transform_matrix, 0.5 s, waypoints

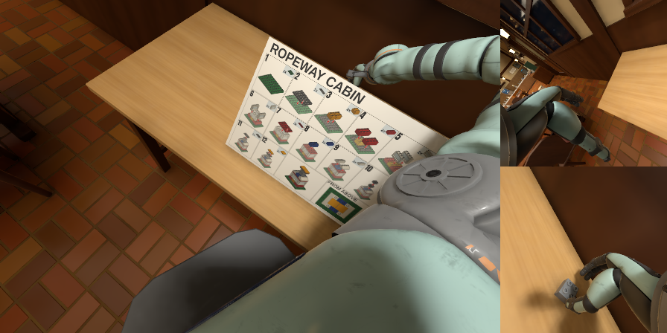R 440 -651 748, 1 0 -100, 73 -68 1, 45, tips 12 11 104, 18 68 105, 4 69 105. L 468 3 1178, 0 0 -100, -100 0 0, 81, tips 13 10 103, 18 -89 104, 3 -90 105. Base. Head -30 55. Camera 160 -38 1270, 31 -29 -91, -49 -87 11
right matrix: 0.682 0.731 0.006 0.440 0.731 -0.682 -0.001 -0.651 0.004 0.005 -1.000 0.748; gripper: 0.045; thumb: 0.012 0.011 0.104; index: 0.018 0.068 0.105; middle: 0.004 0.069 0.105
left matrix: 0.001 -1.000 0.001 0.468 -1.000 -0.001 0.002 0.003 -0.002 -0.001 -1.000 1.178; gripper: 0.081; thumb: 0.013 0.010 0.103; index: 0.018 -0.089 0.104; middle: 0.003 -0.090 0.105
base: 0.000 0.000 0.000
head: -0.524 0.960

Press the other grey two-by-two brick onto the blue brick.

right matrix: 0.682 0.731 0.006 0.440 0.731 -0.682 -0.001 -0.650 0.004 0.005 -1.000 0.718; thumb: 0.013 0.011 0.104; index: 0.018 0.069 0.105; middle: 0.004 0.068 0.105
left matrix: 0.001 -1.000 0.000 0.468 -1.000 -0.001 0.002 0.003 -0.002 0.000 -1.000 1.178
head: -0.522 0.959
